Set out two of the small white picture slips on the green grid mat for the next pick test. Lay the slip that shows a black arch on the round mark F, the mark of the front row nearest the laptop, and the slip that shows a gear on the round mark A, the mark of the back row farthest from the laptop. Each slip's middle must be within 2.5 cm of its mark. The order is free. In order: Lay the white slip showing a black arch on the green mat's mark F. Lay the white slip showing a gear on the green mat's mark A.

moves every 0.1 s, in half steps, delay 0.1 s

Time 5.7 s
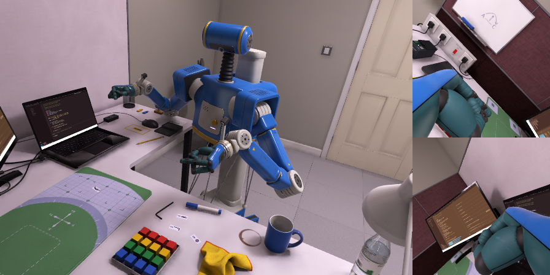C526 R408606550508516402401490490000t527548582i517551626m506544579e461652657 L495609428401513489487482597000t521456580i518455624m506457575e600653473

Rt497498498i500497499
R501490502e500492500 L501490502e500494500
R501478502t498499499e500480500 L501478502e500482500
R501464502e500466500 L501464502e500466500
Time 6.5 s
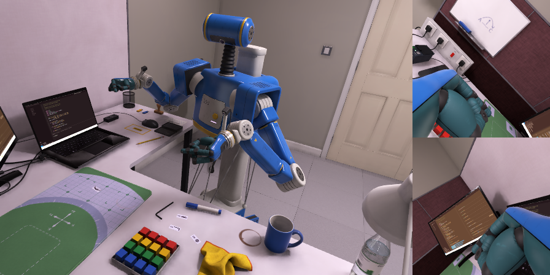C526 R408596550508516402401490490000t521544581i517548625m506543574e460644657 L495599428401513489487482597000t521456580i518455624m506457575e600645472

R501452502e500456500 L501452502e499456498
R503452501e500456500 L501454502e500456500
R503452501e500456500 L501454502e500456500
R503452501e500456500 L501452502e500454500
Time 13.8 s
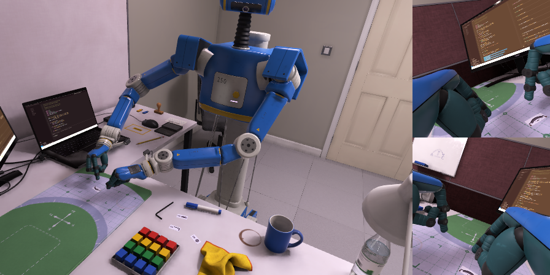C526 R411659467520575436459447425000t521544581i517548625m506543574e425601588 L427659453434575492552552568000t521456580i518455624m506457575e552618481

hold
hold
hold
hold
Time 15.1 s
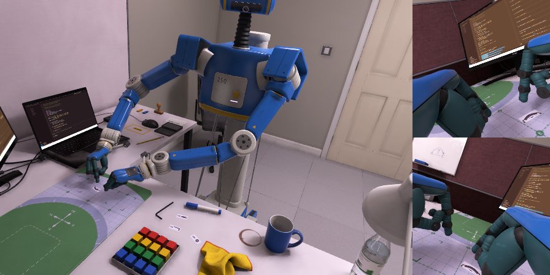C526 R411661467519575437459447425000t521544581i517548625m506543574e425601587 L425662453434575492551552568000t521456580i518455624m506457575e549616482

R495524496 L494528496e468484512
R497522499 L497524499e472486512
R500518500 L500518500e476486510
R503514501 L502514499e480488508
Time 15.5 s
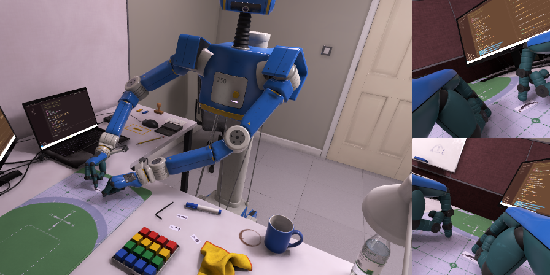C526 R409668466520575437459447425000t521544581i517548625m506543574e425602583 L423668452434575492552552568000t521456580i518455624m506457575e544613484

R501510502 L502510499e483490506
R495504507 L503506501e488492504
R485502514 Le493496504
R476502524
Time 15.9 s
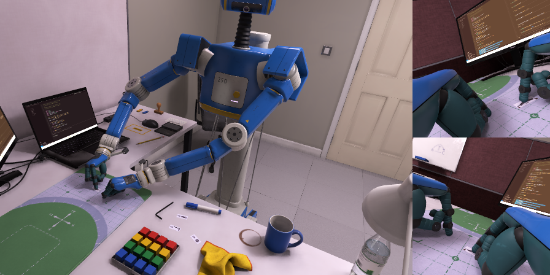C526 R410669466520575436459447426000t521544581i517549625m506543574e426603581 L423670452434575492551553568000t521456580i518455624m506457575e541612484

R472500528 Li499497501
R468500534
R466500535i500498499
R465502533 Li499496501
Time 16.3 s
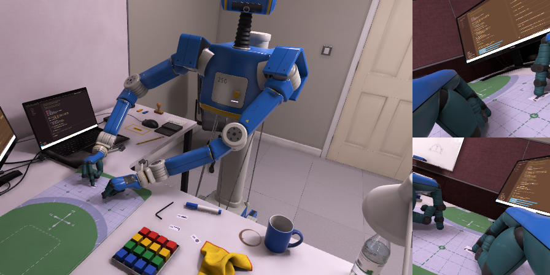C526 R404669471519575436459447426000t521544581i517549625m506543574e424600583 L423670452434575492551553568000t521456580i518454624m506457575e541611485

R468500530i500497499
R472500528i501496499 Li499496501
R475500526
R480500522i500497499 Li499495502
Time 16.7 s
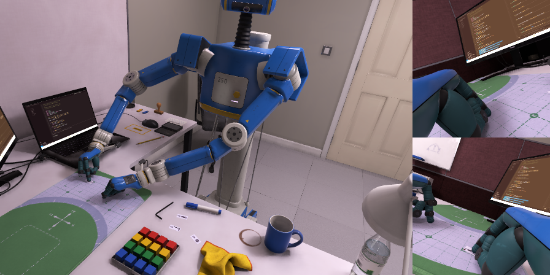C526 R398669478519575436459447426000t521544581i517548625m506543574e422596585 L423670452434575492551552568000t521456580i518454624m506457575e541611485

R482500518
Ri500498499 Li499494502
hold
R500502500
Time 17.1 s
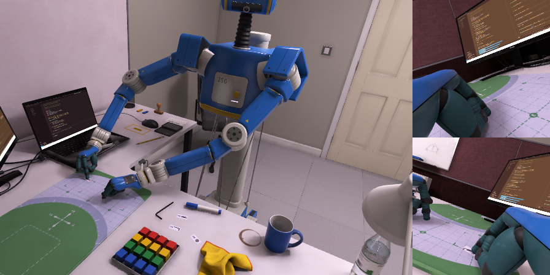C526 R395669481519575436459447426000t521544581i517547624m506543574e421595585 L423670453434575492551552568000t521456580i517453624m506457575e541611485

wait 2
R502488499 L503490496
R502474499 L505476497e517498476
R508456498501500497500 L514458493e536502461
R520442499500502496500 L530446489497500499500i500502499
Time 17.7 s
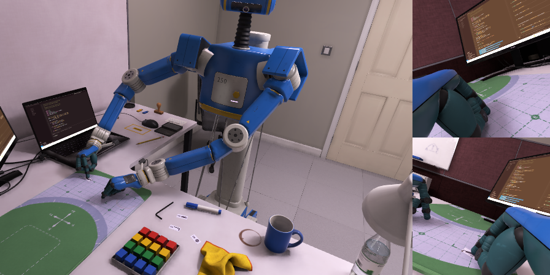C526 R395668481519575437459448425000t521543580i518545623m506543574e421593587 L423668452434575492551552568000t521456580i517449626m506457575e543612483

R541436501499506489500 L560446476497498499500i501504499
R561436500497508481500 L581448465496496497500
R579444500496510475500 L595460458495494496500e593494436
R591452498495512473500 L601468455495494496500e593488441
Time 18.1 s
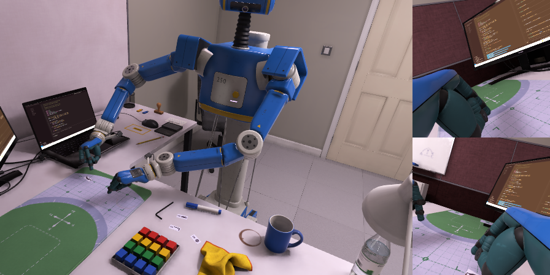C526 R401657481523573436453451427000t521543580i518545623m506543574e421589595 L432659447436576490551553568000t521456580i517451625m506457575e557613471

R600462498494512471500 L602476454495494496500e594488452
R601468500494512471500 L604482453495494496500e593488461
R599472501495510473500 L602486454495494496500e588484470
R600478503495512473500 L605490451495494494500e588482475
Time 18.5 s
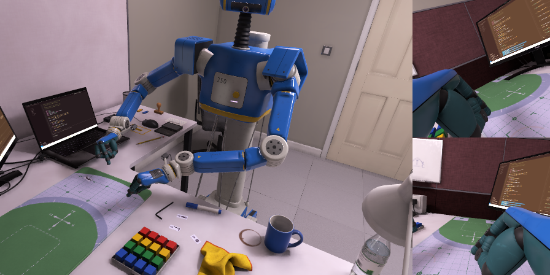C526 R420649480531566431438459433000t521543580i518545623m506543574e435605607 L453654438439577484550553568000t521456580i518452625m506457575e576611461

R601480500495512473500 L603492452495494494500e587482482
R601484500497512472500 L604498453495494494500e586480487
R603486499498512474500 L604498453495494496500e584478493
R603490499495512473500 L604502453495494496500e582478498
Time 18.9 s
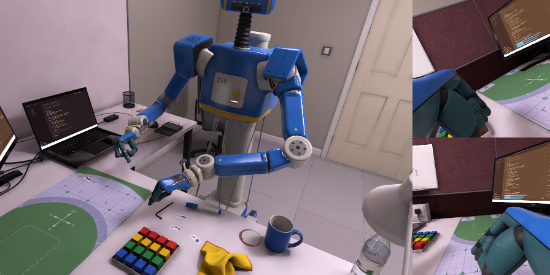C526 R440645480537558427426470439000t521543580i518545623m506543574e463625610 L473653428443579479549554569000t521456580i518452625m506457575e594607456

R601490500495512473500 L601504452495494496500e576480504
R599490501495512473500e615516493 L596508455495494496500e571482506
R597494500498510474500e597506500 L591514458495494496500e562484511
R586496501497510477500e574498505 L579514466495496496500
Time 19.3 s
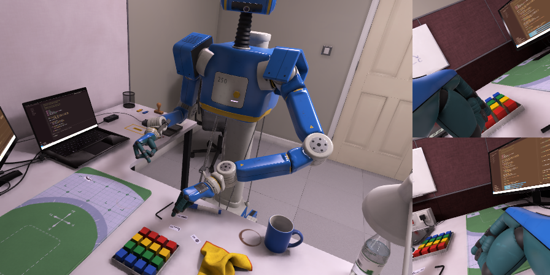C526 R458643480540549423418482446000t521543580i518545623m506543574e491632607 L491654419446580475548554569000t521456580i518452625m506457575e610603457

R576494499496508479500e561494505 L568518470
R568496501497508481500e560492503 L559520474496498497500
R559496501499506485500e563490499 L545520479
R548498502498504487500e557488498 L533520485
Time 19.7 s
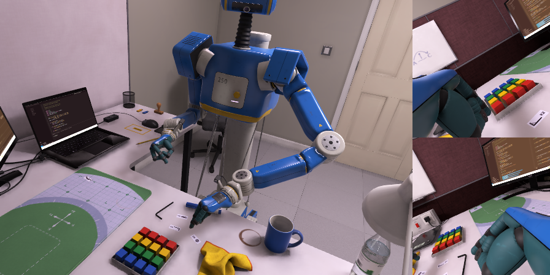C526 R476642479541541419412495453000t521543580i518545623m506543574e505631608 L508658411449581471548555569000t521456580i518452625m506457575e619601459

R530498501498502492500e535492498 L519512493
L506504499
hold
hold
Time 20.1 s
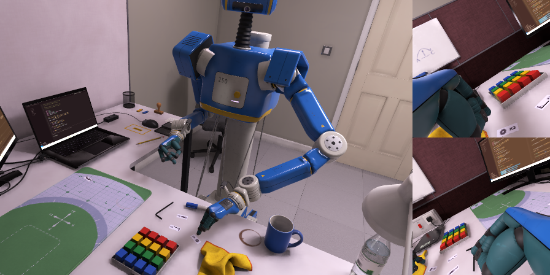C526 R483642479542538417411500455000t521543580i518545623m506543574e513630608 L513661409449581471548555568000t521456580i518452625m506457575e622602461

hold
hold
hold
R498500505 L496496505
hold
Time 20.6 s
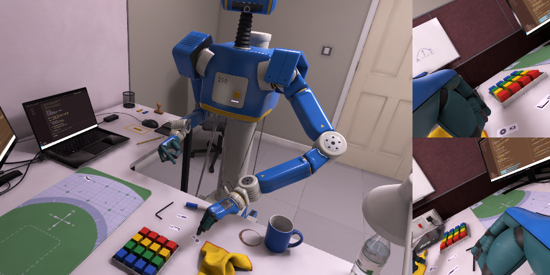C526 R483642479542538417411500455000t521543580i518545623m506543574e513630608 L513661408449581471548555568000t521456580i518452625m506457575e622602461

hold
hold
hold
Rt500501502i499505502
Rt500499517i498519505
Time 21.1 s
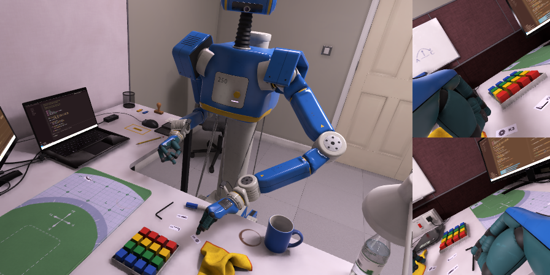C526 R483642479542538417411500455000t521543580i518545623m506543574e513630608 L512661409449581471548555568000t521456580i518452625m506457575e621602461

Rt497482538i496537505
Rt495454540i498545501
Rt496450524i500542496
Rt498463505
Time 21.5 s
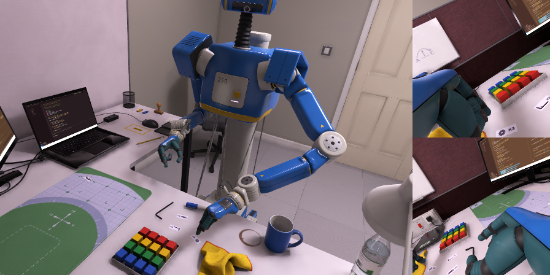C526 R483642479542538417411500455035t517514624i514587628m506543574e513630608 L512661409449581471548555568000t521456580i518452625m506457575e621602461

Rt499483497
hold
hold
hold
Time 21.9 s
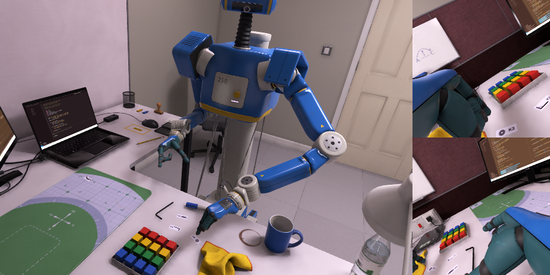C526 R483642479542538417411500455070t515489623i515604624m506543574e513630608 L512661409449581471548555568000t521456580i518452625m506457575e621602461

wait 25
Le500512509
Le502520517
Le501524520
Re472504507
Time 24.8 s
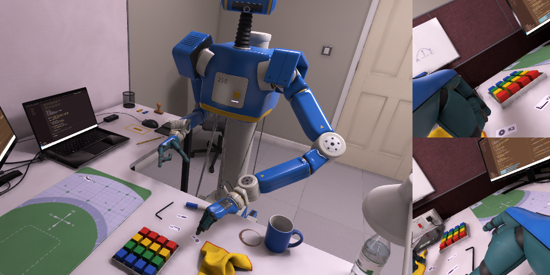C526 R483642479542538417411500455071t515488623i515604624m506543574e513630608 L512661409449581471548555569000t521456580i518452625m506457575e622604463

Re446504514
Re432504517
Re431502515
Re431502511
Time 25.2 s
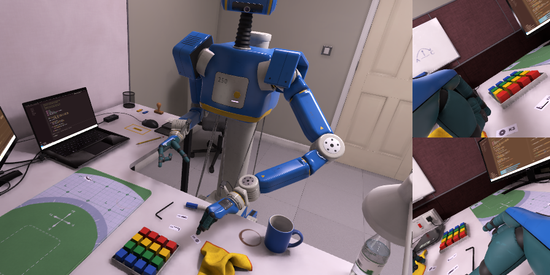C526 R483642479542538417411500455071t515488623i515604624m506543574e504630610 L512661409449581471548555568000t521456580i518452625m506457575e622606464

Re430498509
Re428496505
Re425494503
R501498502501500497500t500508501i500495501e426492500
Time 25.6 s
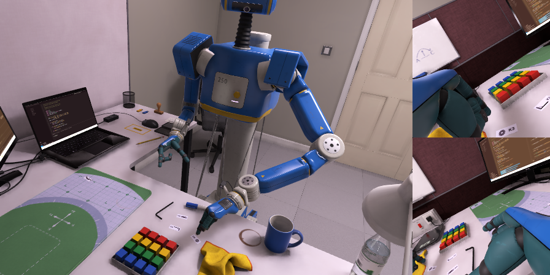C526 R483642479542538417411500455071t515488623i515604624m506543574e491630613 L512661409449581471548555568000t521456580i518452625m506457575e622606464

R514500502505502488500t500517501i500487501e457496495 L499508503500498500500e495516512
R532504501510506477500t500516501i500488500e497504490 L501520502500494500500e490528521
R546506501513508469500t500513500i500492499e525510487 L503528505500494500500
R550508501515508468500t500514500i500491499e533512485 L502526504500494500500
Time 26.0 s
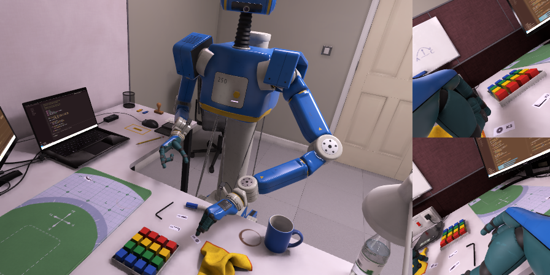C526 R484643479543537418411506456053t515500624i515593627m506543574e482630612 L512663409449581470547555569000t521456580i518452625m506457575e621609466

R549510499517508467500t500514500i500488500e535510484 L502524504
R549512499517508467500t500512500i500488500e537510481 L499520503
R546512499516508465500t500509500i500488500 L501516502
R546514499516508465500t500508500i500488500 L502512504
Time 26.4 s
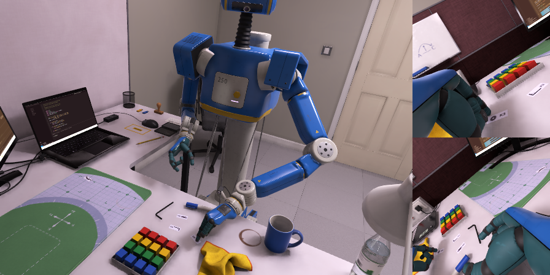C526 R495645478547535419413533464028t515518624i515579625m506543574e490632609 L513669409451581469545555571000t521456580i518452625m506457575e619613470

R546514497517508467500t500499500i500498500e525508478 L508504507
R546516497515508468500t501512497i501487497m500500498e506510477 L514502515
R545518495515506468500t500503500i500496500m501500500e493510474 L524502524
R545520495516508465500m500500501e493510472 L530502532i500502499
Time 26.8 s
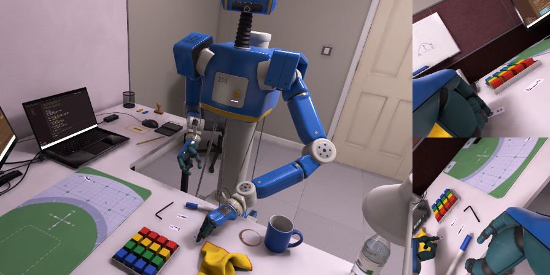C526 R504648478550533420420554473019t515523624i516570625m506543574e495633605 L513670410450581469545555571000t521456580i517451625m506457575e620614471

R542520494516508465500t500506499i500494499m500501500e492508471 L538500539502502499500
R544522493517508467500t500500501i499501500m500500501e489510470 L545500544502506499500i500503499
R540522491515508468500e486508469 L551500542500518500500i500503499
R540524491515508468500e488508468 L551500539498528501500i500501500
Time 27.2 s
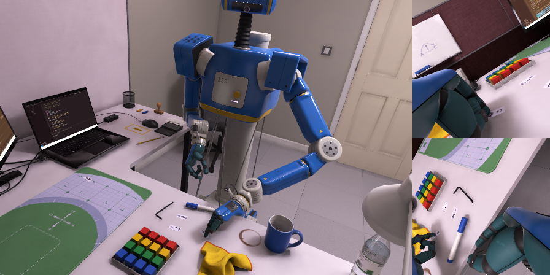C526 R513653476553528420435574483007t515531623i516562624m506544573e494635600 L520670416450581469545554571000t521456580i517451625m506457575e628613475

R537526490517508467500e501506470 L554500535500534500500i500504499
R537528490516506465500 L555500533500536500500
R537526485516506465500 L556502534502536499500
R536528486517508467500 L556502539501534497500i500503499
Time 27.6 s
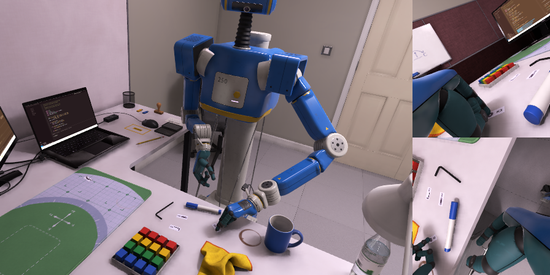C526 R522658473554524420456590497012t515528625i515566625m506543575e494636594 L531670424444581481559555558000t521456580i517452625m506457575e636615488

R532528484517508467500 L548502545499534498500
R531532482517508467500 L539502545500534500500
R531532477514508470500e501506468 L532502544501532502500
R532530475510506477500e485506463 L524502542500528500500i500504498
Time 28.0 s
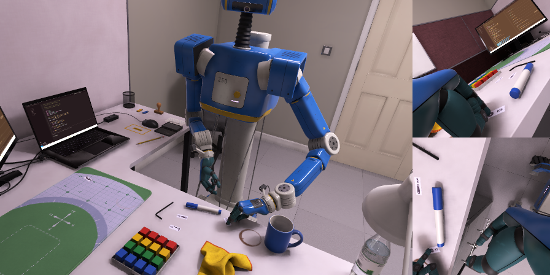C526 R528664470555520419476597507012t515528625i515566625m506543575e499637588 L539670431442581492570555545000t521456580i517451625m506457575e638619501

R530528471506504486500e486506460 L519502537500524500500
R527524468e491502460 L515502533500520500500
R524516472e495502464 L515502528502518499500i500501500
R518508477500498500500e501500470 L512502523502514499500
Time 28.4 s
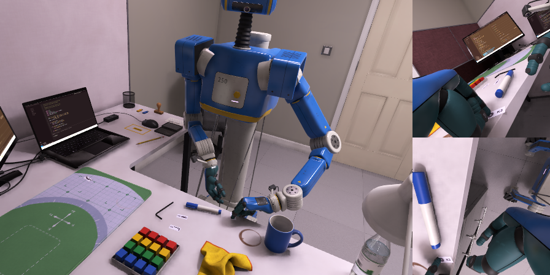C526 R535671464554517418490599514012t515528625i515566625m506543575e497638581 L545670439441581503577555531000t521456580i517452624m506457575e640618502

R511502486 L506500517
L503500510500504500500i501506498
Li501507498
hold
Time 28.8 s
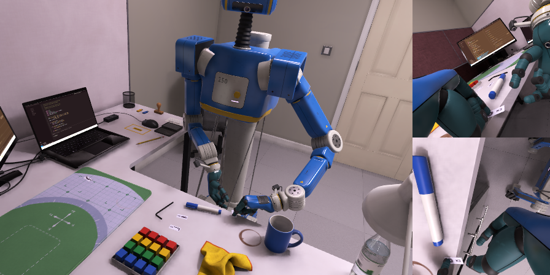C526 R538672460555517418490599514012t515528625i515566625m506543575e497638577 L546670442441581507579555527000t521456580i517451625m506457575e641617502

hold
L499502503
hold
R498498501
hold
Li500503499
hold
Li500502499
hold
R503498496t500504499i500498500
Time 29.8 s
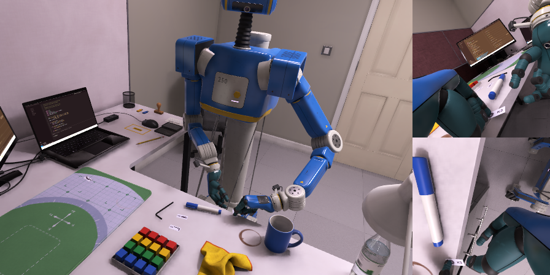C526 R537672460555517418490598514012t515528625i515566625m506543575e497638577 L546670442441581507579555526000t521456580i517454624m506457575e641617502

R512498485t501514496i502489497m500500498e502500481
R520498474t500505499i500497500m500500499e501500466
R524498468t501512497i502489497m500500498e499498458 Li500501500
R523498470t500498501i500502501m500500501e494498458
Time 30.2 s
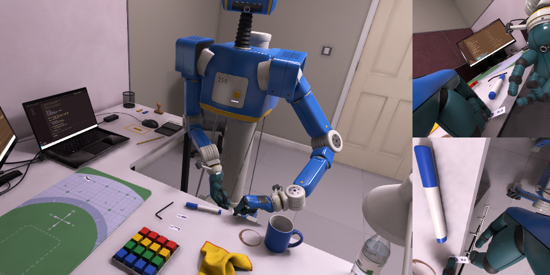C526 R540672456555517418490599514001t516536623i516560624m507543573e497638573 L546670442441581507579555526000t521456580i518454624m506457575e641617502

R522496473t499494502i499504502e492496462 Li499500500
R518496477i498506502e492496466
R515496481e492496471 Li499500500
R509500486500502500500t500498500i500501500e494498479
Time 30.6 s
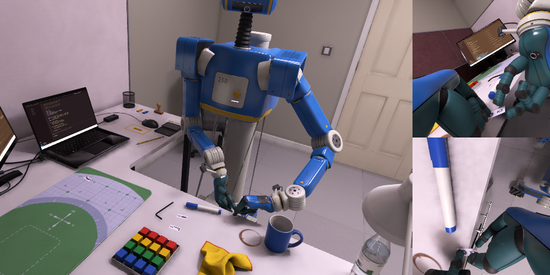C526 R544672451555517418490599514005t515532624i515562625m507543574e496637566 L546670442441581507579555526000t521456580i517453624m506457575e641617502

hold
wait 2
Li499500500
Rt500505500i500495500
hold
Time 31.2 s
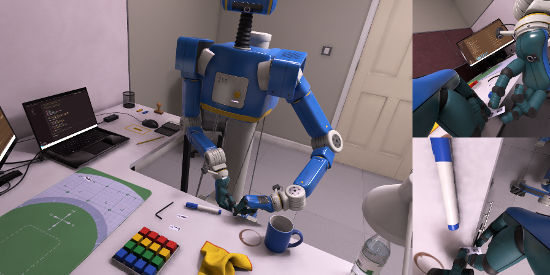C526 R545672449554517418490598514007t515531624i516563625m507543574e495637563 L546670442442581507579555526000t521456580i517453624m506457575e641617502

Rt500505500i500494500
Rt500504500i501494500
Rt500504500i501494500
Rt500504500i501494499 Li500499500
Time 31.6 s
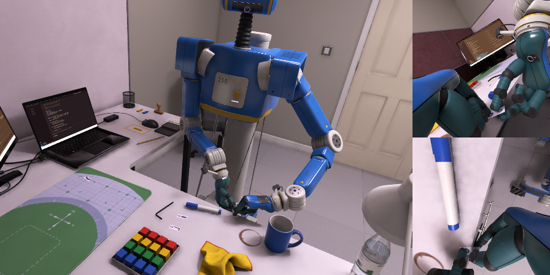C526 R545672449554517418490598514000t515537624i516556626m507543574e495637563 L546670442442581507579555526000t521456580i517452624m506457575e641617502

Rt500504500
Rt500505500i501495499
Rt500506500 Li499498501
Rt500507499i501494498
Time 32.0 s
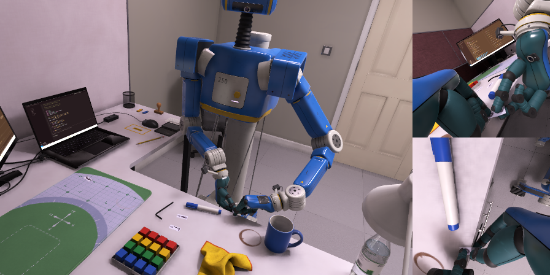C526 R545672449554517418490598514000t515539625i517553626m507543574e495637563 L546670442441581507579555526000t521456580i517453624m506457575e641617502

Rt500505499i500497499
Rt501507497i501492497m500500499
Rt501508497i501491497m500500497
L496494502
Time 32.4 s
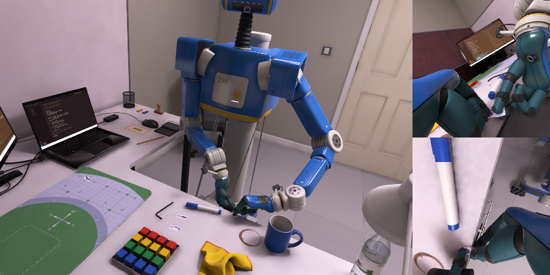C526 R545672449554517418490599514000t515541625i516554626m507543574e495637563 L546670442442581508579555526000t521456580i517452625m506457575e641617502

Rm500500497 L496482502i500501500
Rm500500497 L503466501i499500500
Rm500500497 L515452499502498499500i500501500
R496488502m500500497e490498494 L526440498504496500500
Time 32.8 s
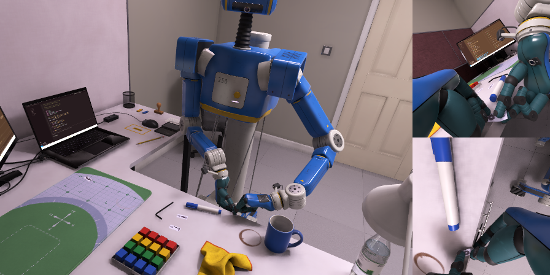C526 R545673449554517418490598514000t515541625i516553626m507543570e495637563 L546667442442581508579555526000t521456580i517452625m506457575e643616501

R490476498e478498489 L534430496504496500500
R477464494m500501498 L538424492505496502500
R462456492t500507498i501492498 L542420490507496501500
R440448488502502499500t501507498 L539422489507498501500
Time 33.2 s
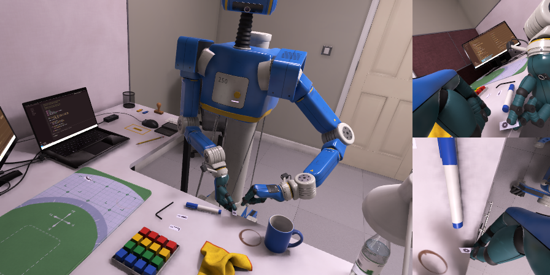C526 R544669449555518418490598515000t515541625i516553626m507544567e492637562 L553655441442581508579554530000t521456580i517452624m506457575e651607501

R427448493510504497500t501507498i501493498m500500501 L535428489507498501500
R411450494517506498500e453492479 L533436490505498502500e524466503
R406454496520506499500e451490474 L529446492504496500500e519472506
R399460496521508498500e451488474 L525454492
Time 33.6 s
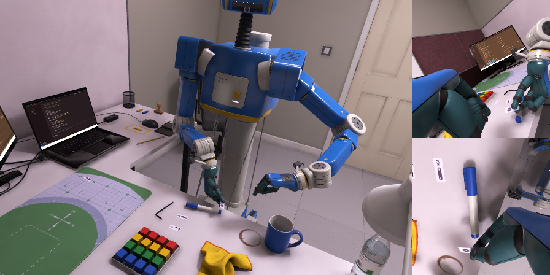C526 R530660447553522418492597521000t515540625i516552626m507544567e485636560 L560640438441580511578552534000t521456580i517452624m506457575e658597500

R395464498523510497500e455486474 L520458492503498501500
R394470498523508497500e454484472 L515470494
R394474498521508498500e452482473
R391480498521508498500e451478471
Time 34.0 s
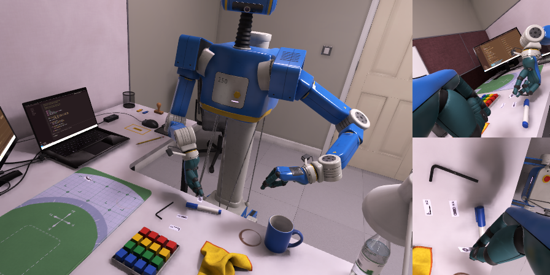C526 R509653447549534419495593536000t515540625i516552626m507544567e475634555 L565633436441580512577552537000t521456580i517452624m506457575e660593501

R393482497523508497500e453476470
R393486497523508497500e452474468
R391488498523510497500e452472468
R391492498521510498500e453468470
